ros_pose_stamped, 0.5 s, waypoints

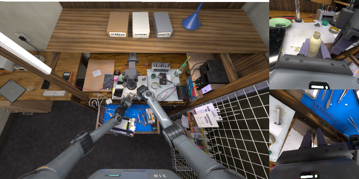R 483 -57 101, 0 0 -100, -71 71 0, 22. L 512 27 117, 84 -48 -26, -50 -87 0, 34. Base. Camera 216 0 1017, 36 0 -93, 1 -100 0
right_pose: {position: {x: 0.4827, y: -0.0575, z: 0.1007}, orientation: {x: 0.382, y: -0.924, z: 0.001, w: 0.000}}
right_gripper: {position: 0.0218}
left_pose: {position: {x: 0.5117, y: 0.0269, z: 0.1168}, orientation: {x: 0.767, y: -0.202, z: 0.588, w: 0.157}}
left_gripper: {position: 0.0341}
base: {forward: 0.0000, left: 0.0000, turn_left: 0.000}

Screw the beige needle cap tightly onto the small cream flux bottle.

right_pose: {position: {x: 0.4717, y: -0.0665, z: 0.1177}, orientation: {x: 0.418, y: -0.908, z: 0.001, w: 0.000}}
right_gripper: {position: 0.0000}
left_pose: {position: {x: 0.4987, y: 0.0299, z: 0.1308}, orientation: {x: 0.767, y: -0.202, z: 0.588, w: 0.158}}
left_gripper: {position: 0.0003}
base: {forward: 0.0000, left: 0.0001, turn_left: 0.000}
